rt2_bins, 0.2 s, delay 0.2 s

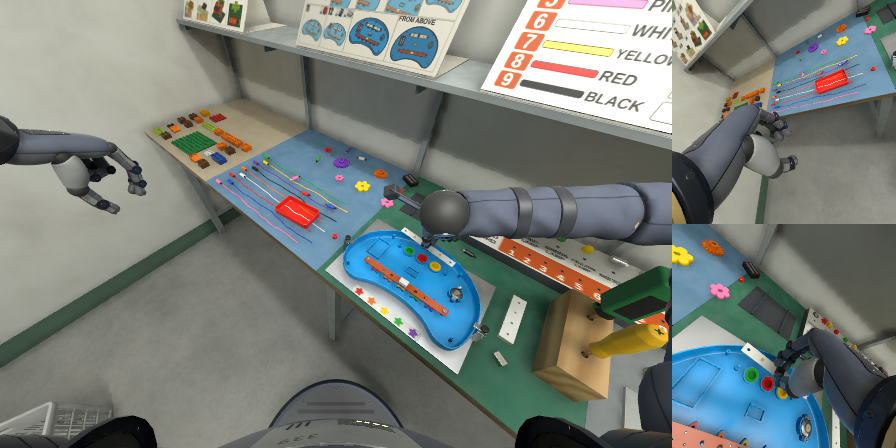R 467 -225 80, 1 0 -100, 75 -66 1, 8, tips 15 34 124, 24 56 125, 7 57 125, -10 42 58, -21 41 52. L 421 361 269, 0 0 -100, -97 25 0, 31, tips 15 -23 125, 24 -69 126, 6 -70 126, -10 -41 65, -22 -39 59. Base. Head 0 49. Camera 128 0 533, 66 0 -75, 0 -100 0

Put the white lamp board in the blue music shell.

0 127 128 124 128 128 128 255 128 128 128 128 128 128 128 128 128 128 128 128 128 128 128 128 128 128 128 128 128 172 128 128 128 128 128 128 128 128 128 128 128 128 128 128 128 128 128 128 128 128
